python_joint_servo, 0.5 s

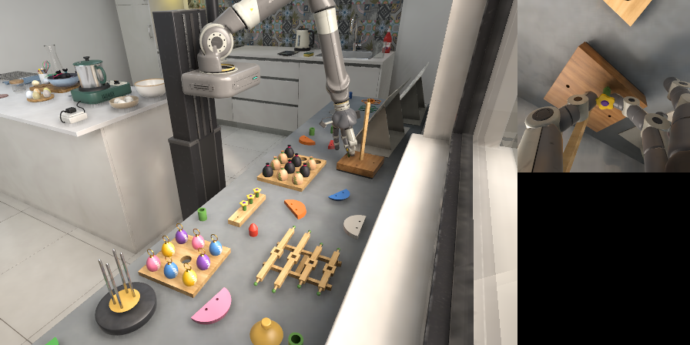R joints -39 53 -12 114 3 0 -94, 540 217 871, 28 -1 -96, -53 83 -17, 15, tips 0 -21 175, 30 94 177, 0 17 178, -30 94 176. Torso joints 922. Base. Camera 840 -1044 1451, -45 76 -48, 87 49 -3
arm.servo_j([-0.684, 0.933, -0.204, 1.992, 0.059, -0.002, -1.641])
arm.gripper.move(0.015)
arm.move_thumb(0.000, -0.021, 0.175)
arm.move_index(0.030, 0.094, 0.177)
arm.move_middle(0.000, 0.017, 0.178)
arm.move_ring(-0.030, 0.094, 0.176)
torso.move(0.922)
base.move(0.000, 0.000, 0.000)

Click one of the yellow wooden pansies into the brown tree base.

arm.servo_j([-0.683, 0.939, -0.203, 1.991, 0.060, -0.007, -1.638])
arm.gripper.move(0.001)
arm.move_thumb(0.000, -0.010, 0.171)
arm.move_index(0.030, 0.094, 0.176)
arm.move_middle(0.000, -0.001, 0.171)
